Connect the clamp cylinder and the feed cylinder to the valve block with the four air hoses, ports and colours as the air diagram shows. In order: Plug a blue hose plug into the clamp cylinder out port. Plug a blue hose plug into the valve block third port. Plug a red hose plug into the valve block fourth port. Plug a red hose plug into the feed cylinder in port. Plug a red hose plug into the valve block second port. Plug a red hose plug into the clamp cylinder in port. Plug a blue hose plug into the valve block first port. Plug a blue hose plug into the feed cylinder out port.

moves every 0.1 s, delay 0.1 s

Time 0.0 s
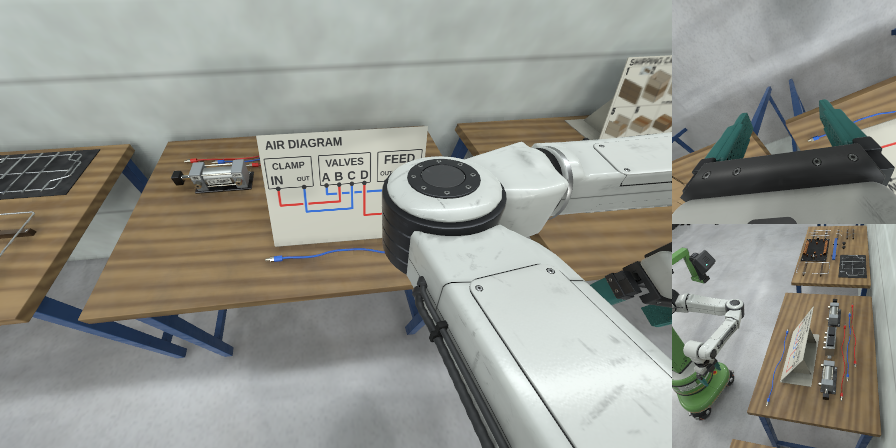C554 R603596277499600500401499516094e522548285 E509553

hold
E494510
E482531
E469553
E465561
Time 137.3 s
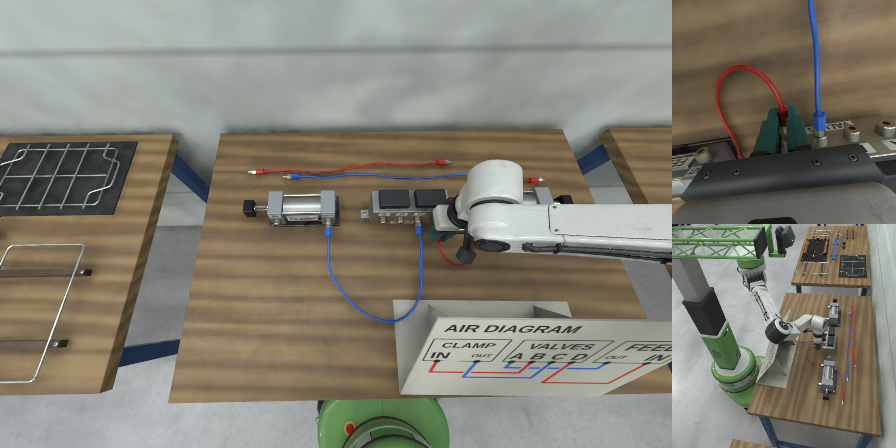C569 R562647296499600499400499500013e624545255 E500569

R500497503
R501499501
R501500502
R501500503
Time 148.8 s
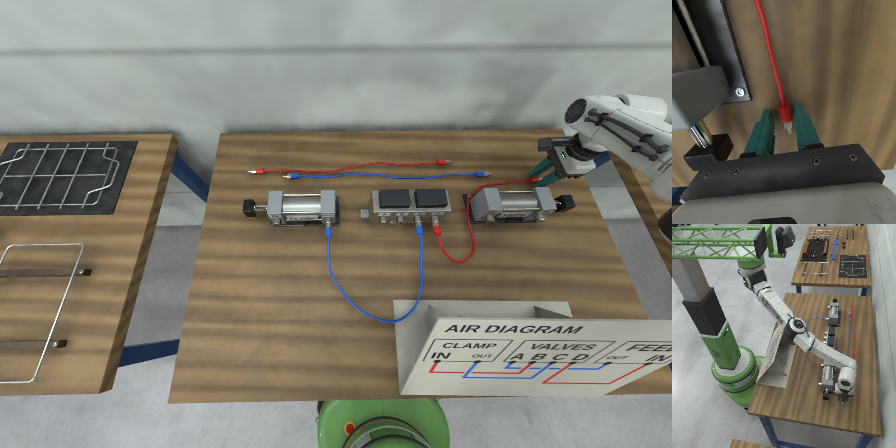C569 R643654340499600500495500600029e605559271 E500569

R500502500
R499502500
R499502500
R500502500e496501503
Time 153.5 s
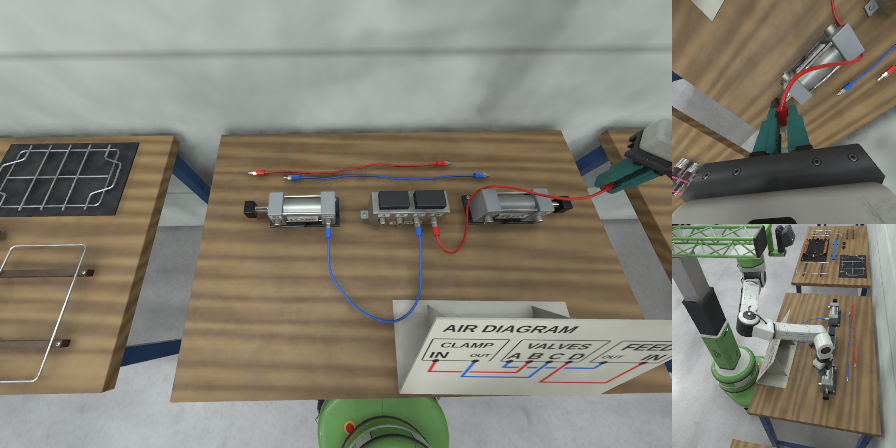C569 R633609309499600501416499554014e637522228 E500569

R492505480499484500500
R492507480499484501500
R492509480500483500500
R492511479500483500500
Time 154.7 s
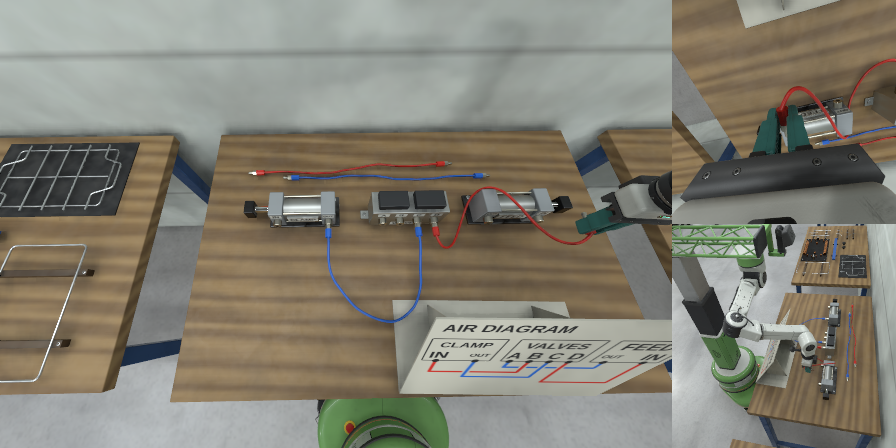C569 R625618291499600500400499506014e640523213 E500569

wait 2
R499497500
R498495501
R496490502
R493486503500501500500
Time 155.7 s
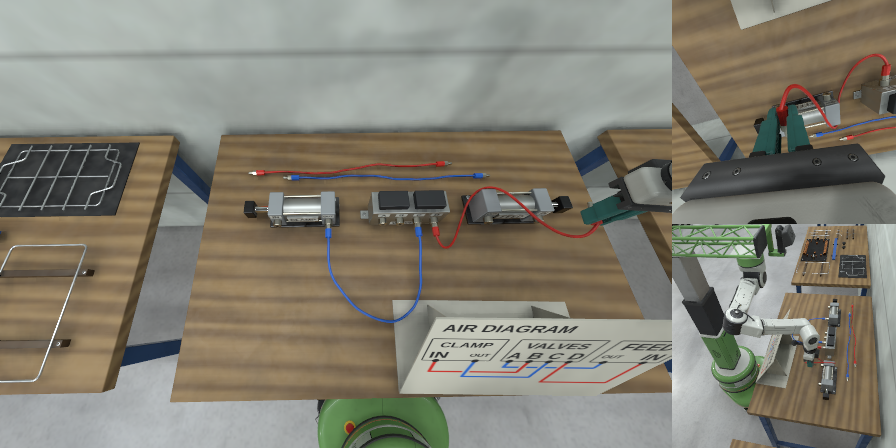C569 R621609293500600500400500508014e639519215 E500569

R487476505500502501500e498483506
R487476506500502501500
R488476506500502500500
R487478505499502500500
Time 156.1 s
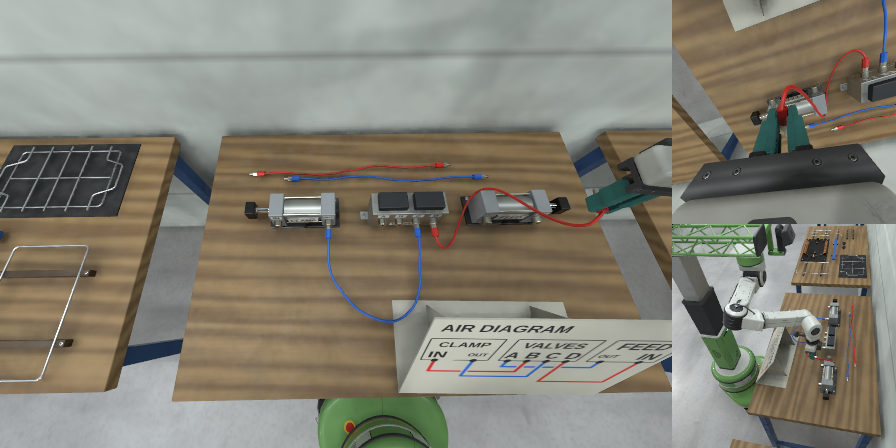C569 R615600296499600500401499512014e639513217 E500569

R487476506499502500500
R488476505500502500500
R488476505500502500500e495484505
R487476504500502500500
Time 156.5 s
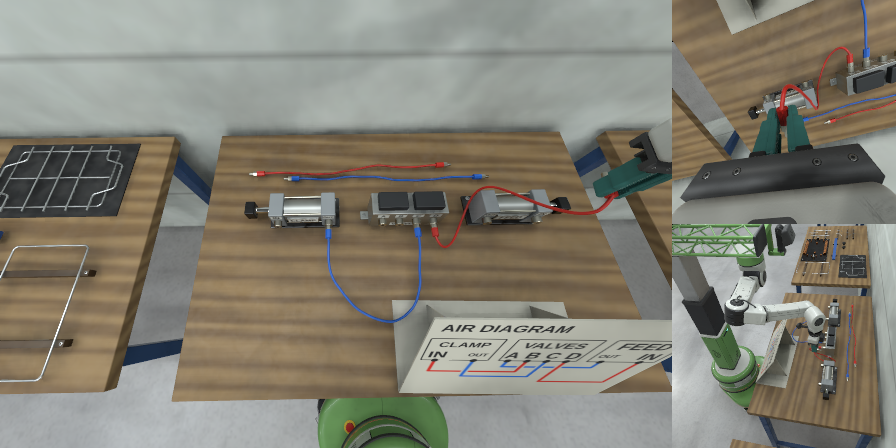C569 R610590298500600500401499515014e637508219 E500569

R489479504499502500500
R492483504
R494489503500501501500
R496493502
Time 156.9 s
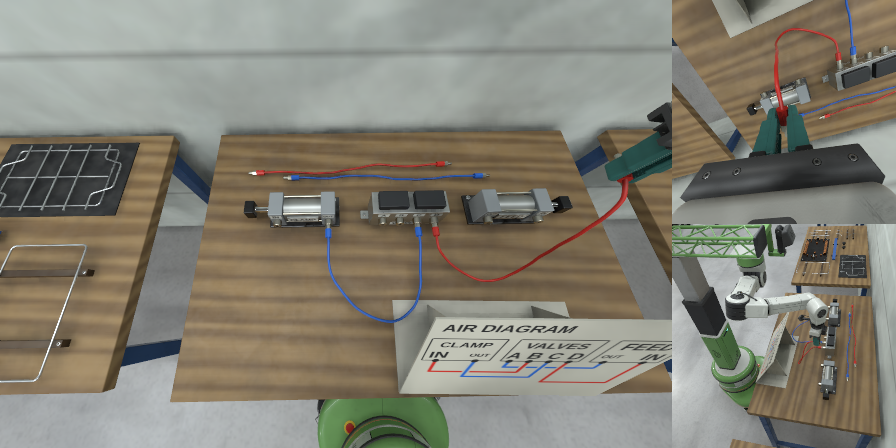C569 R606581300500600500401500517014e635501221 E500569

hold
hold
hold
hold
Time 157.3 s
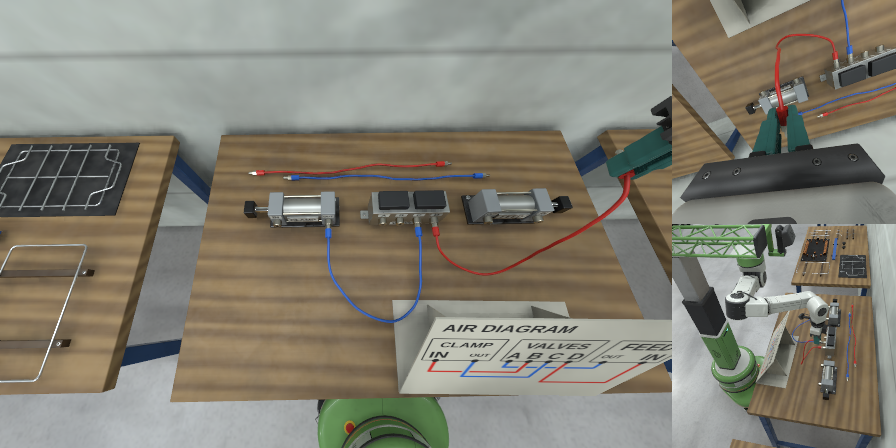C569 R605580300499600500402499517014e635501221 E500569

hold
hold
hold
hold
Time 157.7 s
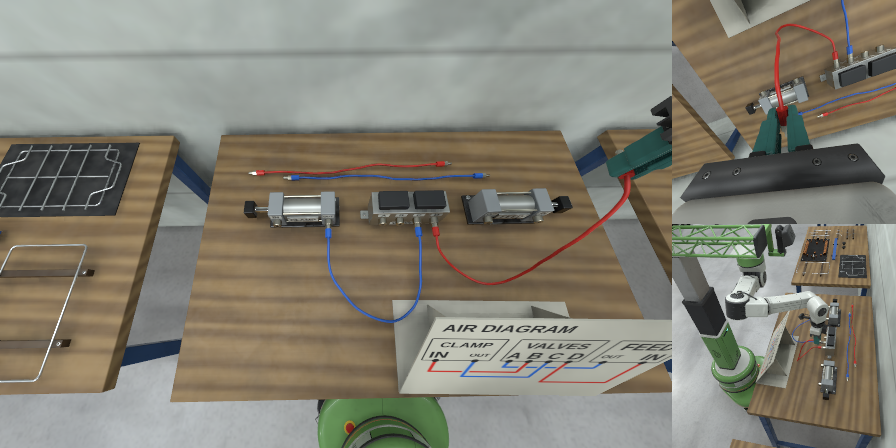C569 R606580300499600500402499517014e635501222 E500569

hold
hold
hold
hold
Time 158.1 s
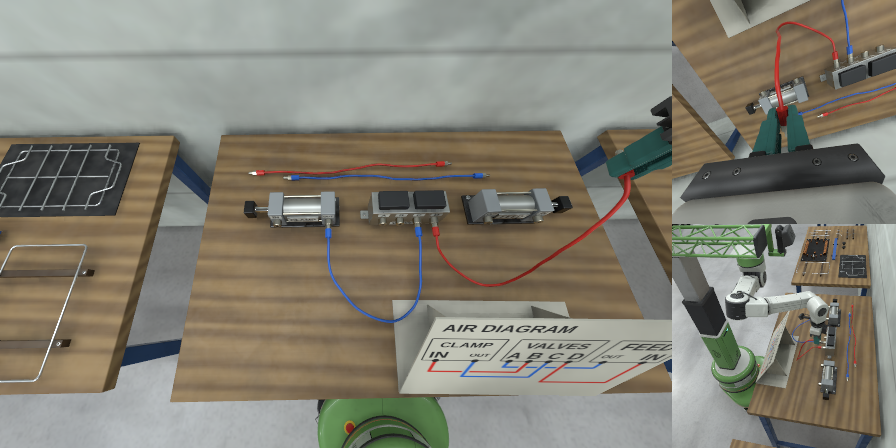C569 R606580300499600500402499517014e635501221 E500569

hold
hold
R501502499
R504506498
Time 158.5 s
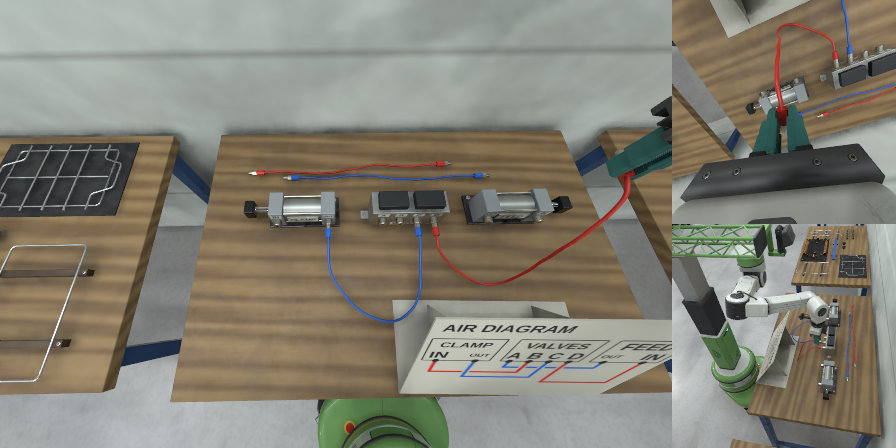C569 R606580300499600500402499517014e635501221 E500569

R508513496500499500500
R511519494500497500500e503509494
R514526493500496500500
R515532492500496499500
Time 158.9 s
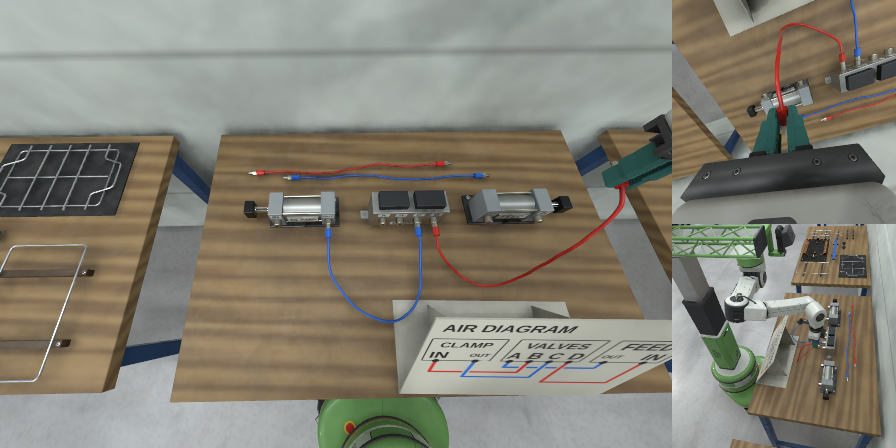C569 R609586298499600500401499515014e636503220 E500569

R516535491500496500500
R515536492501496500500e505521493
R515538493501496500500
R514539494500496499500
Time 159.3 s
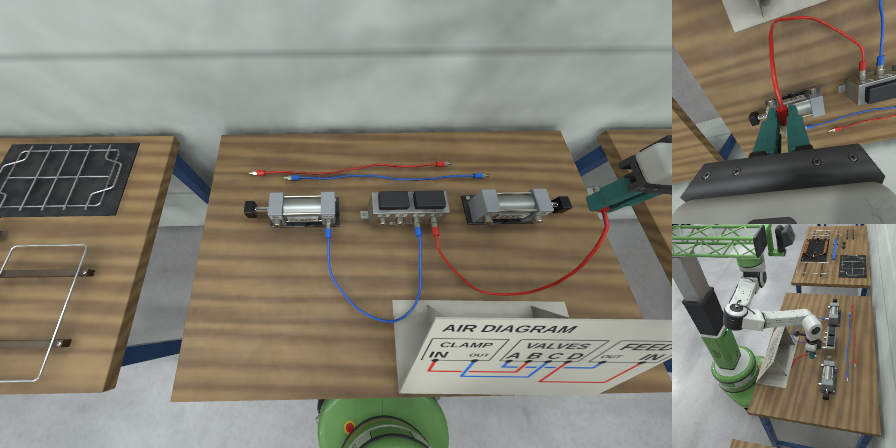C569 R616602295499600500400499509014e638513217 E500569

R511540494500496499500
R509538494500496500500
R509539494500496500500e500523499
R509539495
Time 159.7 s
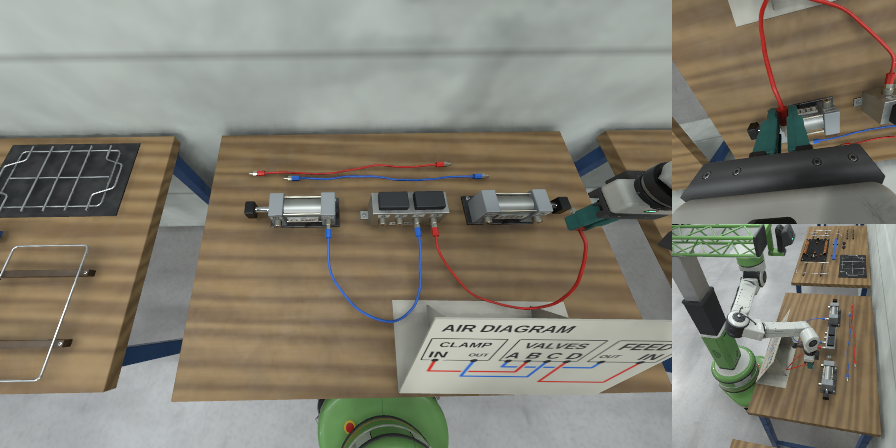C569 R620619292499600500400499503014e639524216 E500569

R508539495500498500500
R507537495
R505534496501499500500e498521501
R503526497501499499500
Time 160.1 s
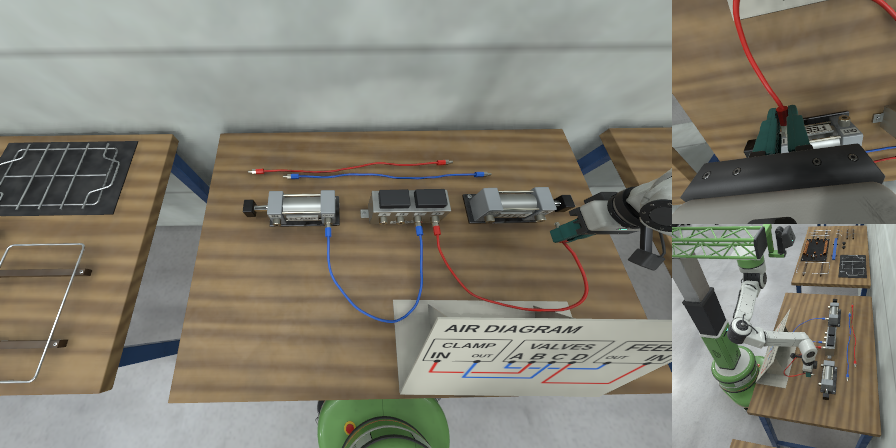C569 R624633290499600499400499500014e639532216 E500569

R502517498
R501511499
R501505499
hold
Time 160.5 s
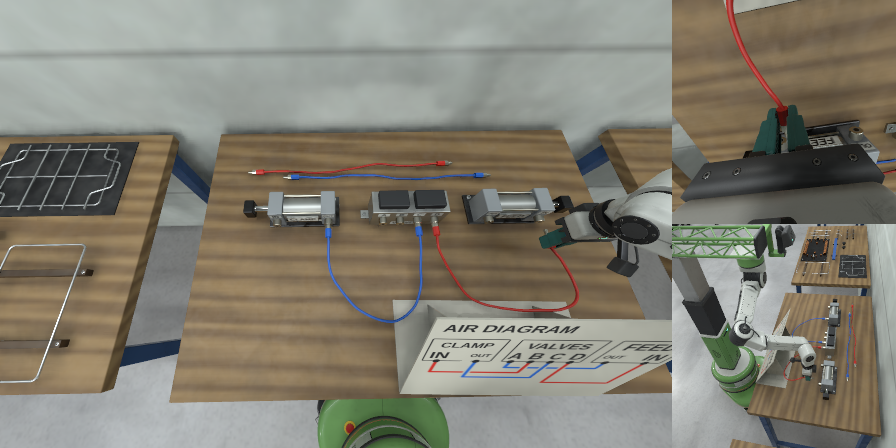C569 R625641290500600500400500499014e638538216 E500569

hold
hold
hold
R501500500
R503502501
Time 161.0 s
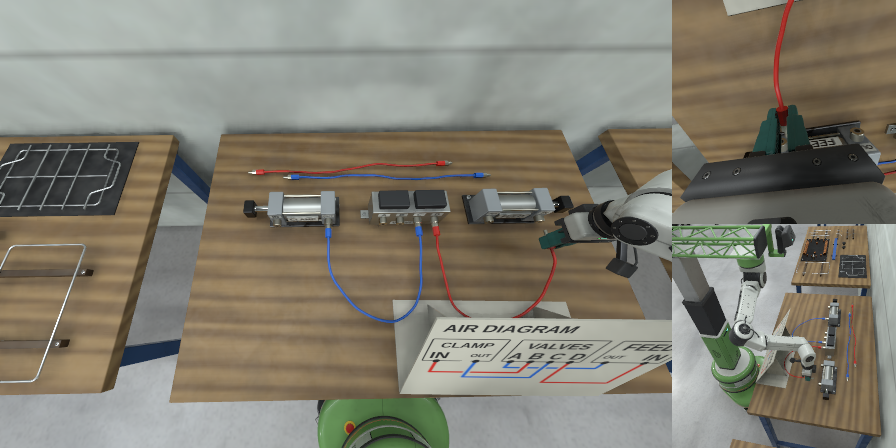C569 R625641289500600500400500499014e638539216 E500569

R505506502
R506508502
R507510505
R507510508
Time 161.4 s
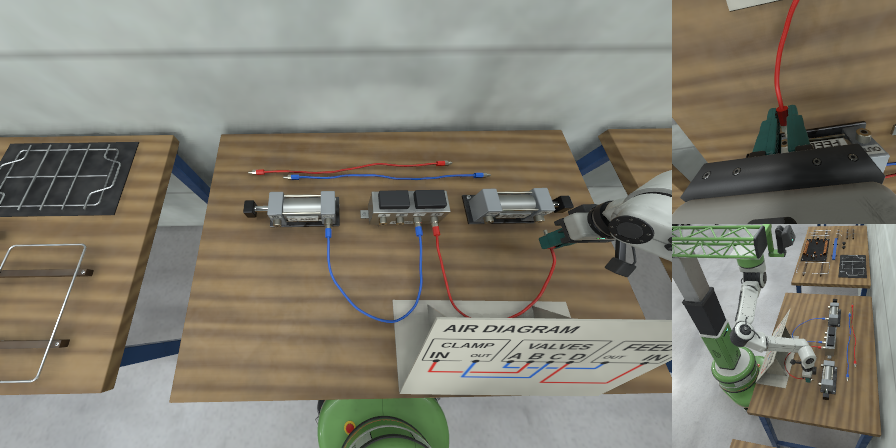C569 R627643290500600500400500499014e638540217 E500569

R505508510
R502504511
R500502509
R500501506
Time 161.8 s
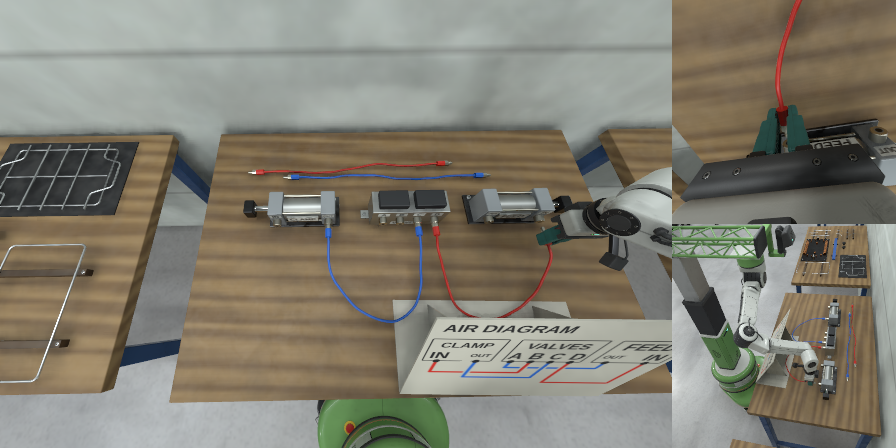C569 R629647294499600500400500499014e637543221 E500569

hold
hold
R500499500
hold
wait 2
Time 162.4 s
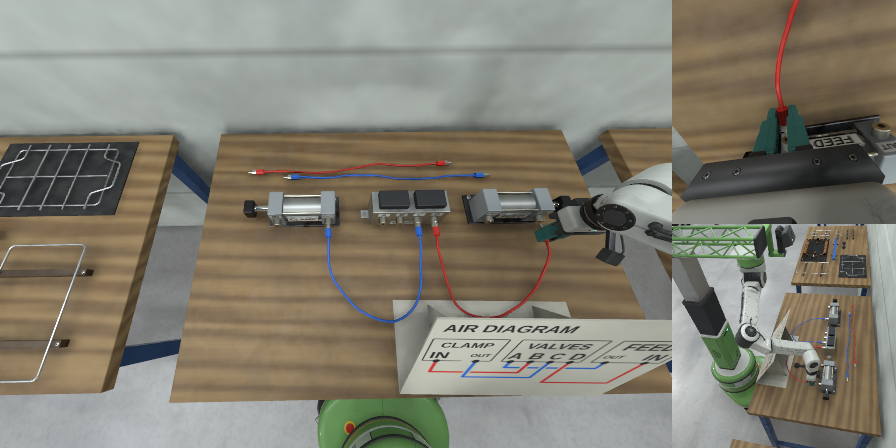C569 R628647296500600500400500499014e637544222 E500569

R500500501
R500500503
R500500503
R500499503
R500499503
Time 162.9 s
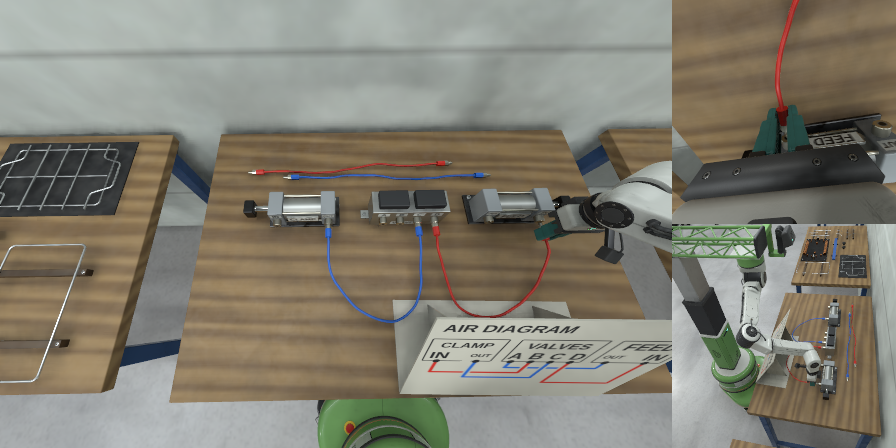C569 R629647297500600500400500499014e637544223 E500569

R499500503
R499500503
R500499503
R499499504
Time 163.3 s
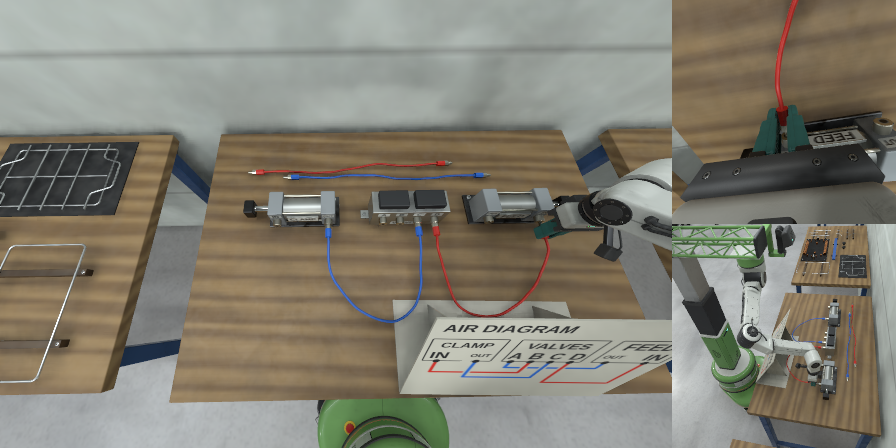C569 R629647298500600500400500499014e636544224 E500569

hold
R499499502500499501500
R500499502
R499499503
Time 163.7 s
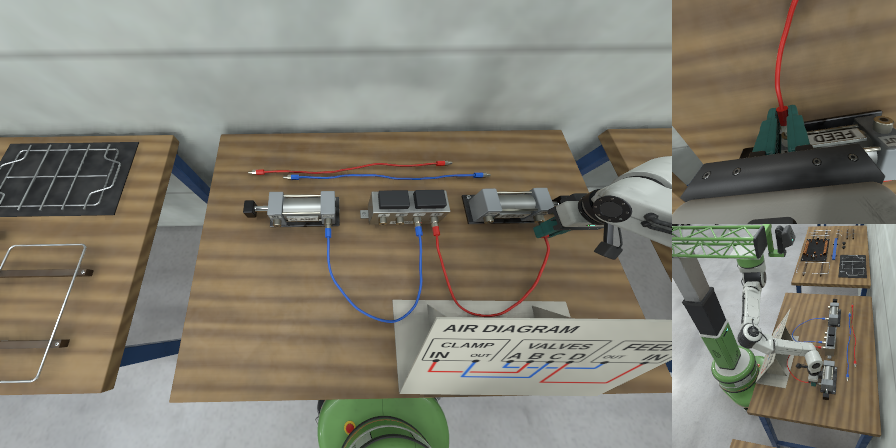C569 R629647298499600499400499499014e636544225 E500569

hold
R499499503501500500500
R499500503
hold
R499499502
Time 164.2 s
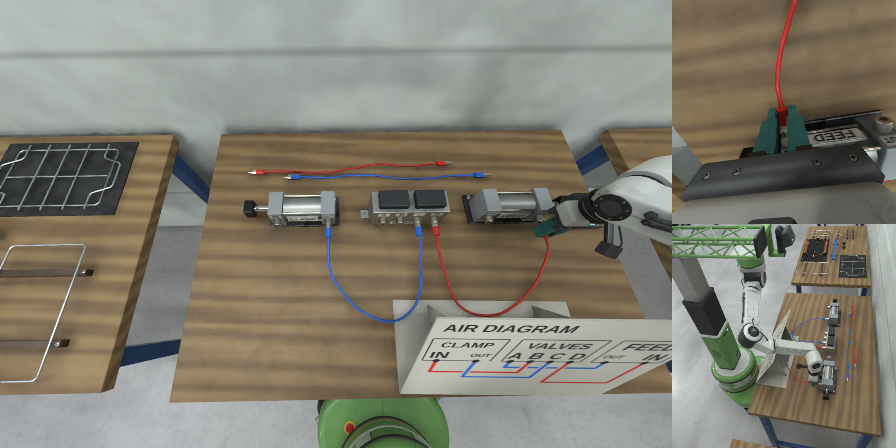C569 R629647299499600499400499499014e636544225 E500569

R499498502
R499498503
hold
R499499503
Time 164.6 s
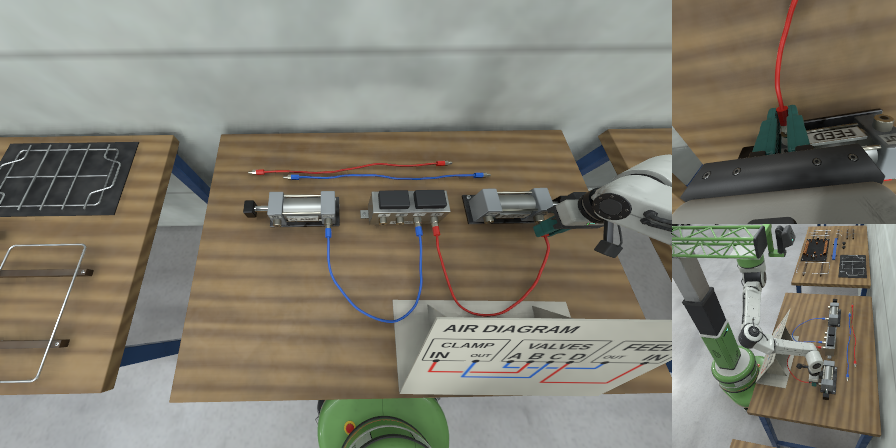C569 R629647299499600499400499499014e636544226 E500569

R499499504
hold
R499499505
R500499505
R500499506
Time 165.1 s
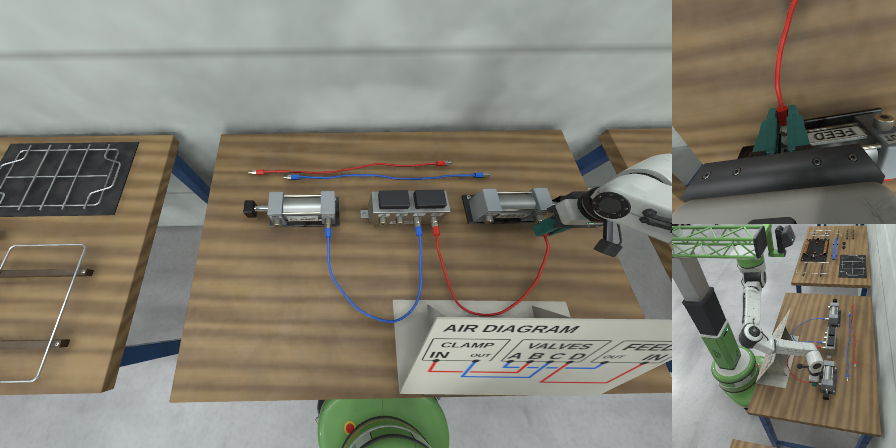C569 R629647299499600499400499499014e636544226 E500569

R500499507
hold
R499499508
hold
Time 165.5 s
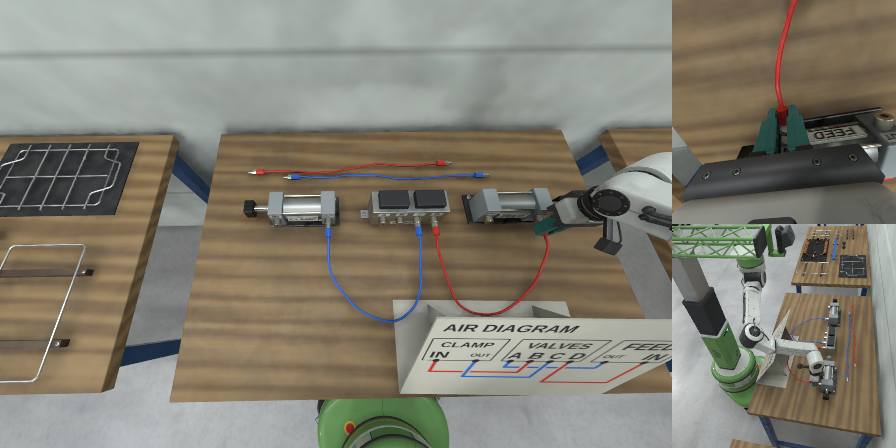C569 R629647300499600498400499499014e636544227 E500569

R499499509
hold
R499499507
R499499508
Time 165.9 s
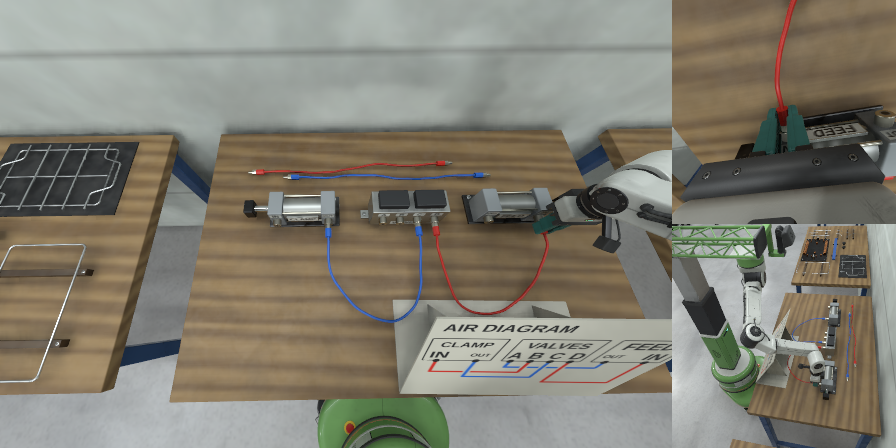C569 R629647301499600498400499499014e635545228 E500569

R499499509
R499499510
R500500500500500500500
hold
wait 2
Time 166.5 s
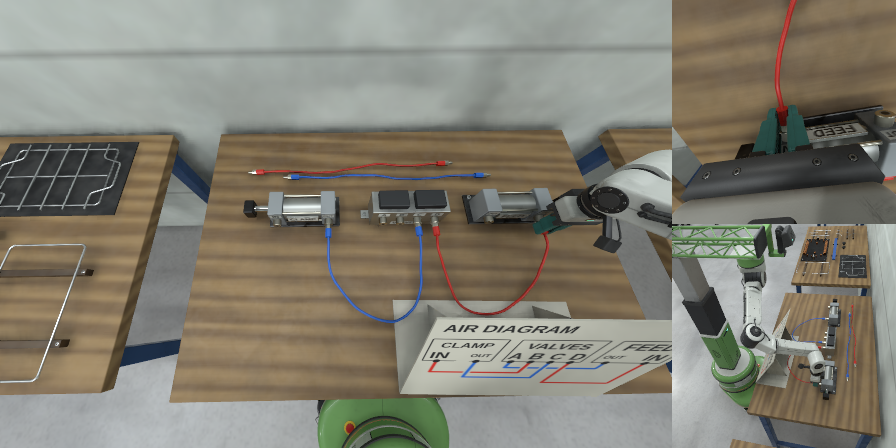C569 R629647300499600498400499499014e635545227 E500569

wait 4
R500500500
R500500499
hold
hold
hold
R500500498
hold
hold
R499500497
hold
hold
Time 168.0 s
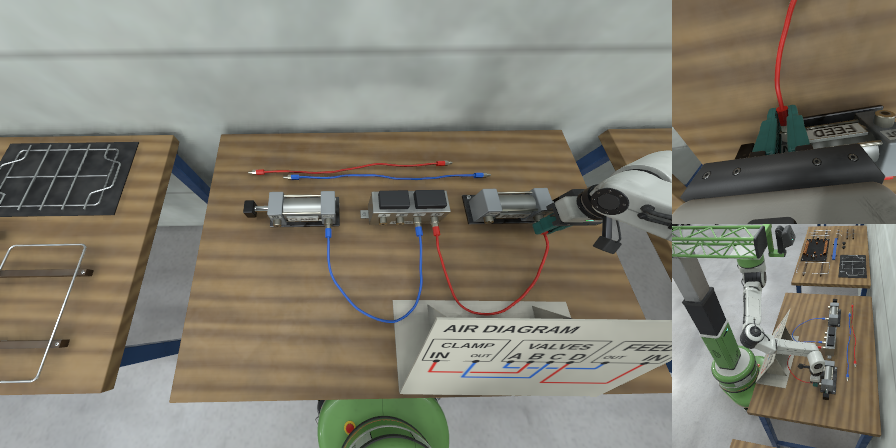C569 R629647301499600499400499499014e636545227 E500569

hold
hold
R500499500500500500500
hold
hold
hold
R500499499500500500515
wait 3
R500500500
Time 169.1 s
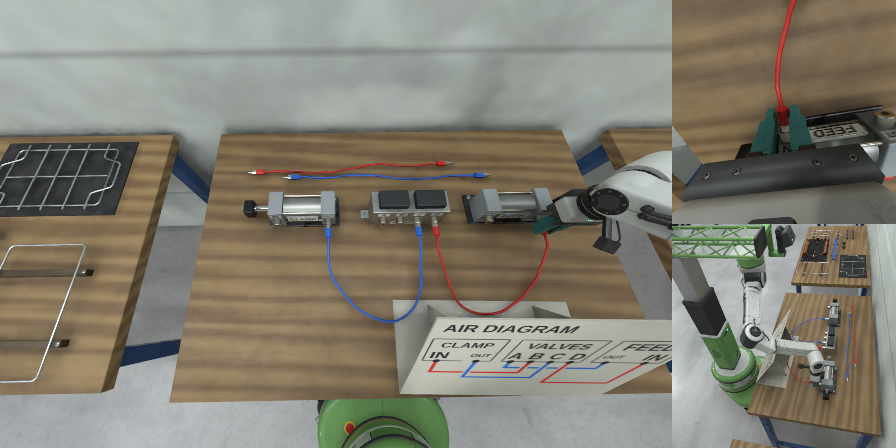C569 R629647301499600499400499499023e636545227 E500569

hold
hold
hold
R500496498
R500492496499500500500
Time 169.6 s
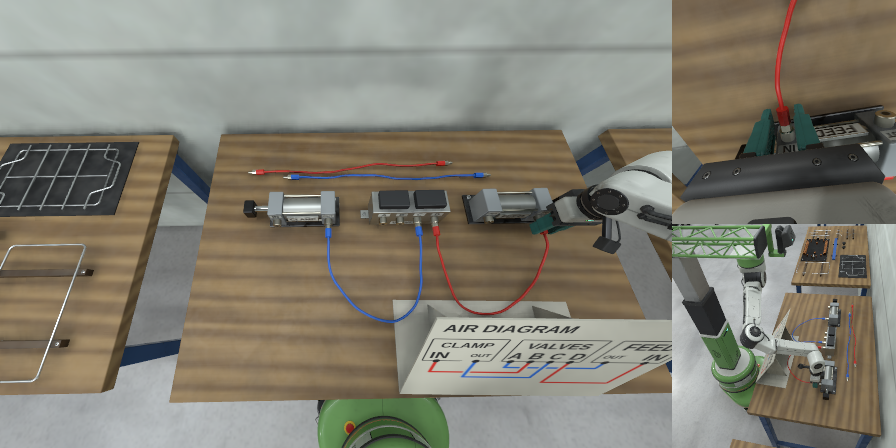C569 R629647301499600499400499499029e636545227 E500569

R500485497
R500479499
R499472499500503500500
R497468500500507500500e504479495
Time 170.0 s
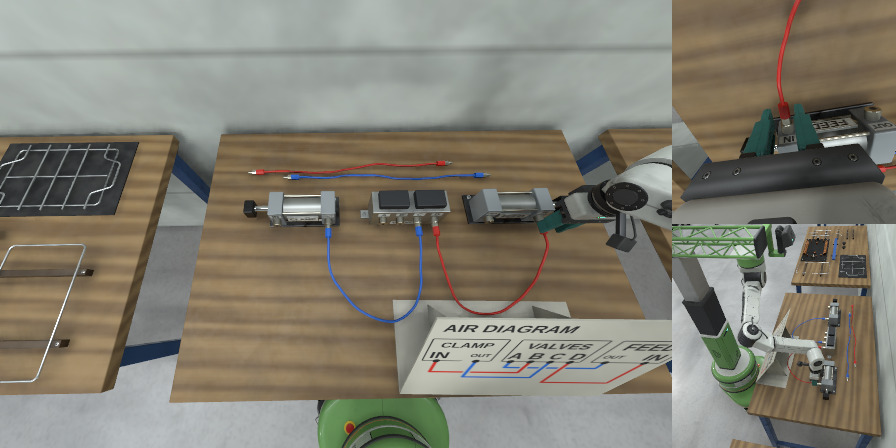C569 R629640300499600498400499500029e637541225 E500569

R494468506500511500500
R490470511500514500500
R486473515501516500500
R485476517501517500500
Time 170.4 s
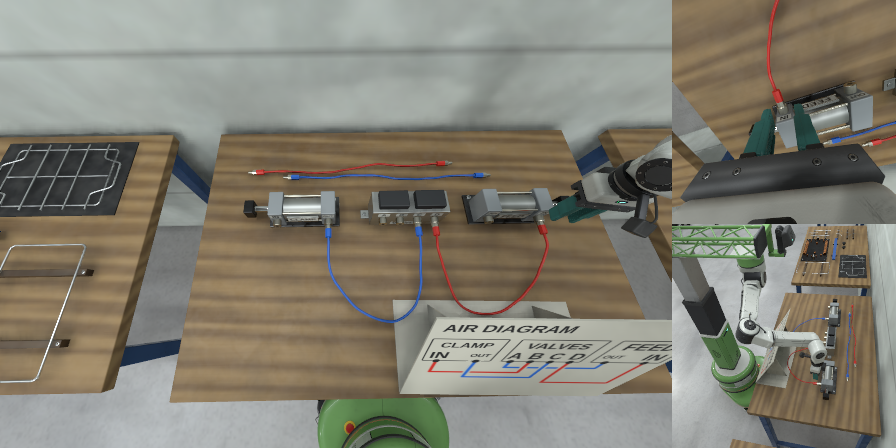C569 R626627303499600499401500517029e638534225 E500569

R483481519500516500500e496492517
R483485521500516500500
R483492521500516500500
R483498519500516500500
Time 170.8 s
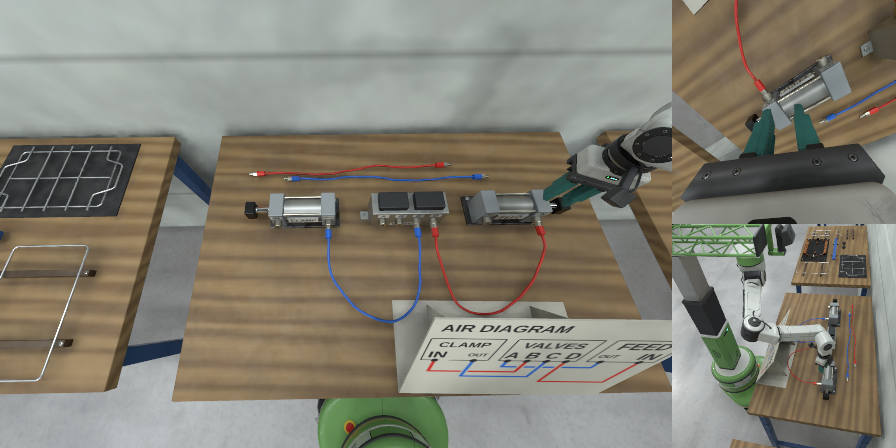C569 R619621311499600499408500540029e636533231 E500569

R483500519500516500500
R482501520500516500500e493504521
R480502521500516500500
R478502523500516500500
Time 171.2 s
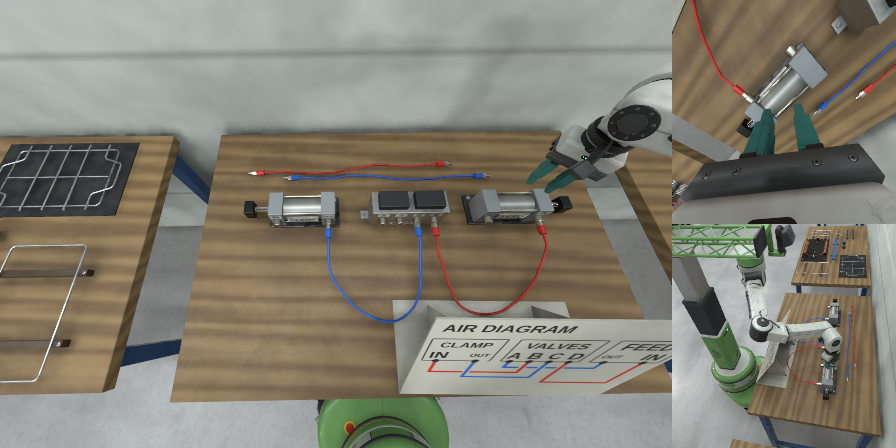C569 R611620319499600499420500560029e633532240 E500569

R478501524501516500500
R478504524501516500500
R478504524500516500500e485506525
R478504524500516500500
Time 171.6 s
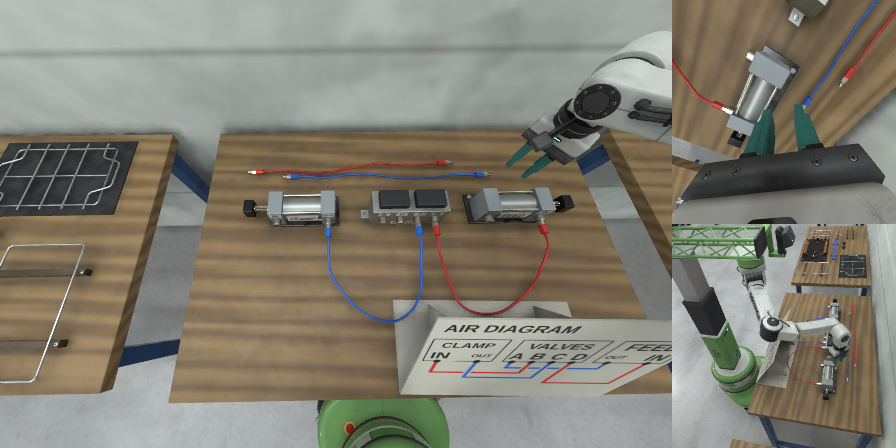C569 R602621329499600500437499577029e629536250 E500569

R477505524500516500500
R477507523500516500500
R477506524501516500500
R478507524501516500500e480506523
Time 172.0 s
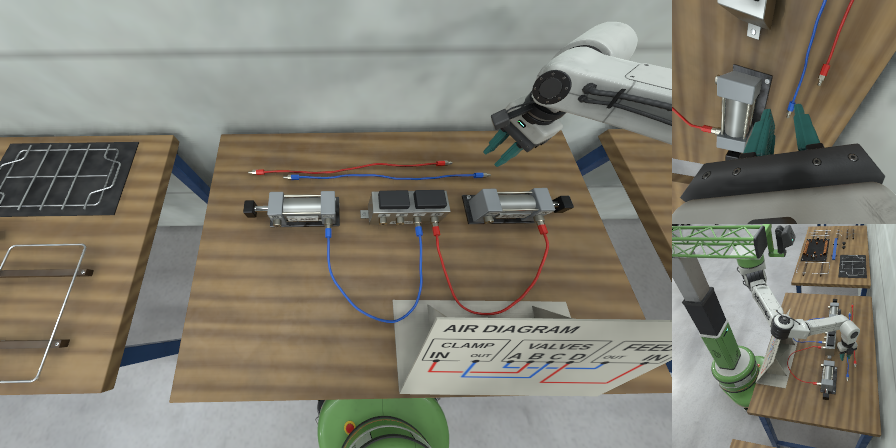C569 R593624340499600500457500590029e621540261 E500569

R479507523500516500500
R480508522500516500500
R481515520501515500500
R483522519501514500500
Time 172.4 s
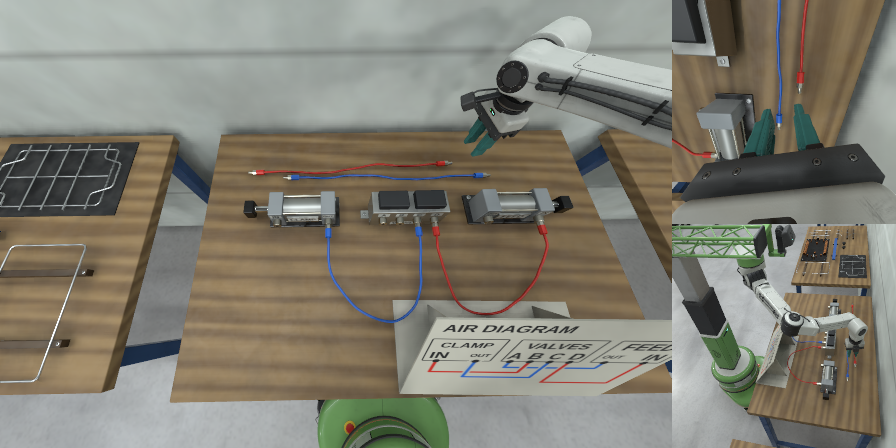C569 R584628349499600500479500598029e612543270 E500569

R488523515500511500500
R491520511500507500500
R494514507501504499500
R496509504501503499500
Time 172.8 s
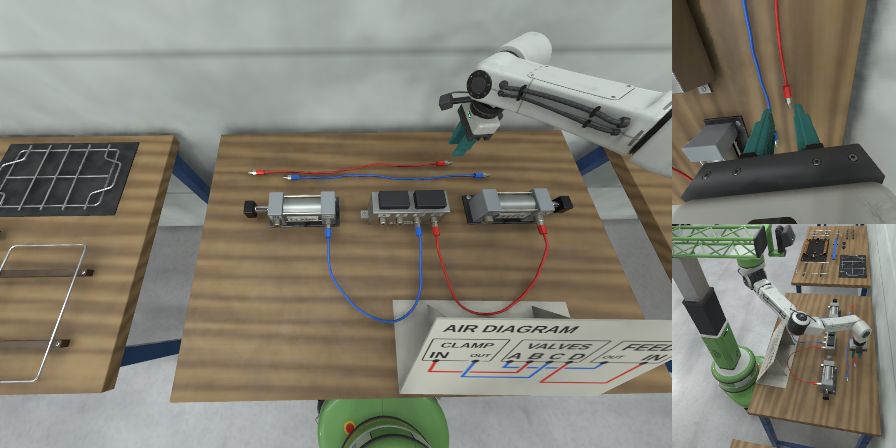C569 R579637355499600500493500600029e603550276 E500569

hold
R499501500
hold
hold
hold
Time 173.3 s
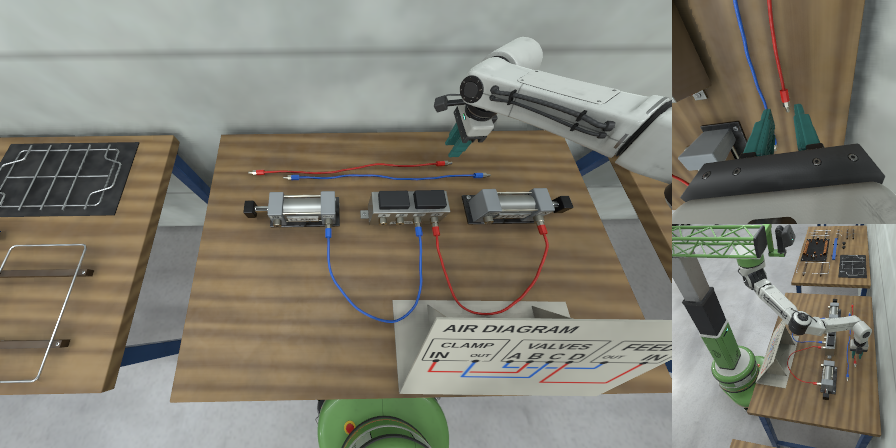C569 R579638356500600501495499600029e601552277 E500569

R500501500
R500503500
R499507499e498501502
R499511499
R499515500
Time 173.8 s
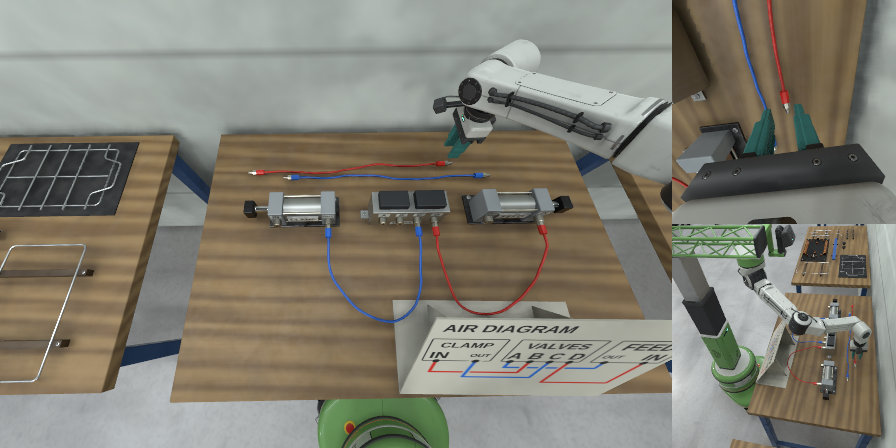C569 R578640356500600501495499600029e601552278 E500569

R499519500
R499521500
R499520500
R499517499
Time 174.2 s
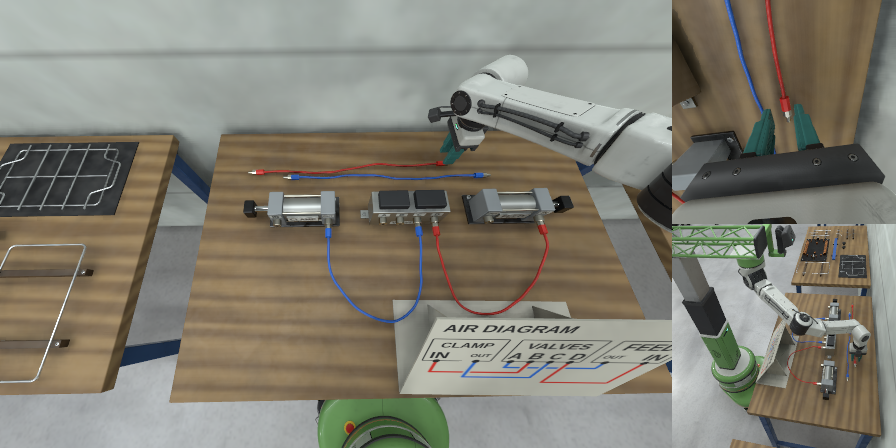C569 R578647356499600501495499600029e598556278 E500569

R499514499
R500510499
R500506500500501500500
R500502500
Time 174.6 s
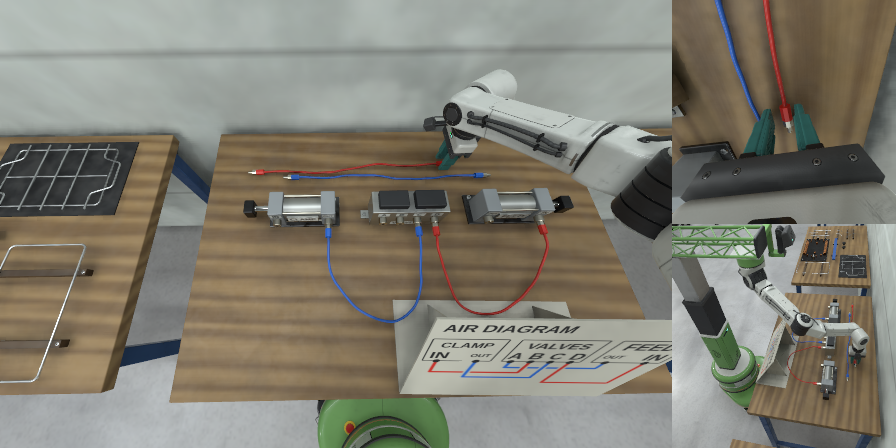C569 R578654356499600501495499600029e595560278 E500569

hold
hold
hold
R500500500
R500501500
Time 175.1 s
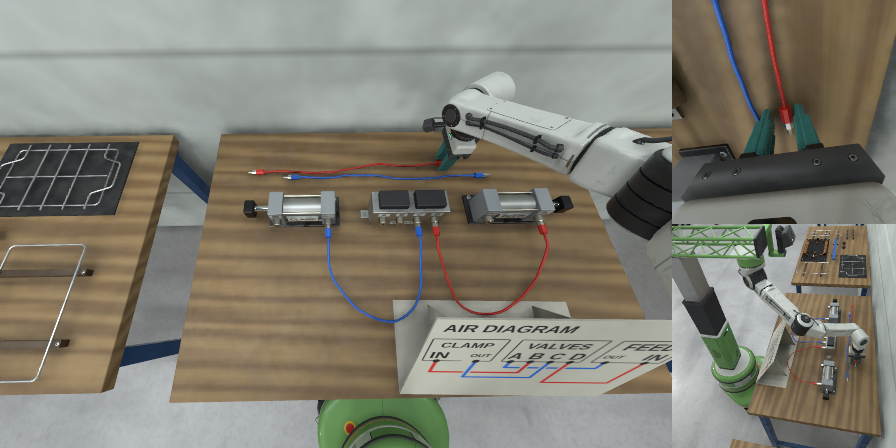C569 R578654356500600501496499600029e595561278 E500569

R500503501
R500503501e497498503
R500502500
R500501500
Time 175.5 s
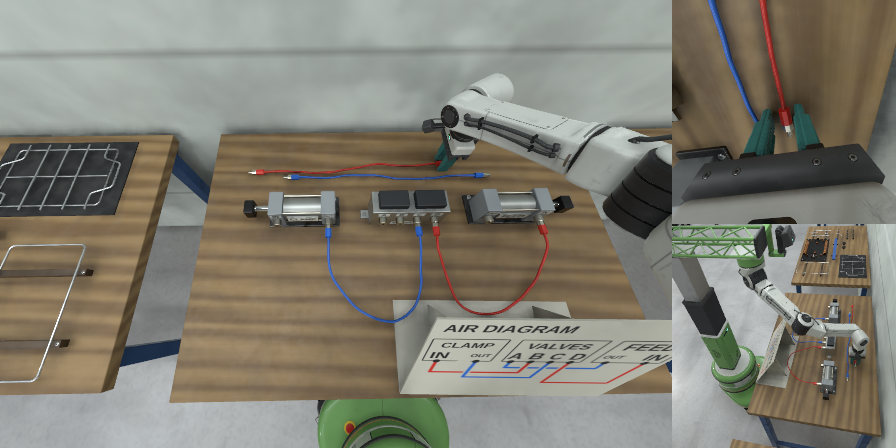C569 R578655356500600501496499600029e594561279 E500569

R500502499
R500502500
hold
hold
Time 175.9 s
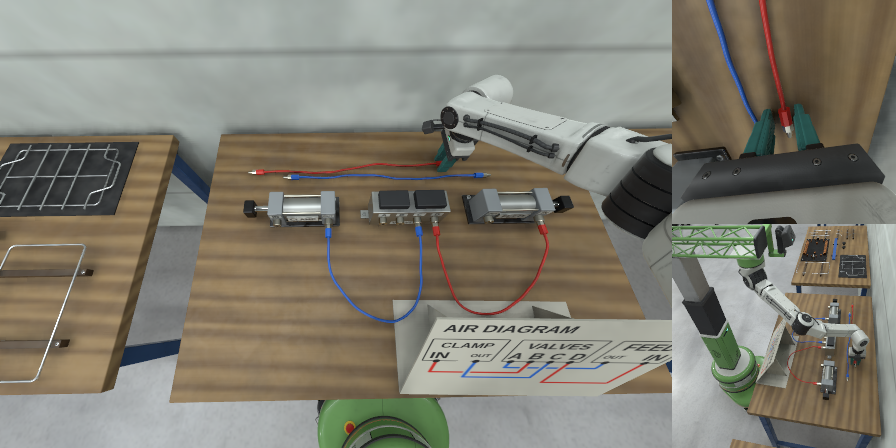C569 R578656356500600501496499600029e593561279 E500569

hold
R500500500500499500471
hold
R500500500500500500500
hold
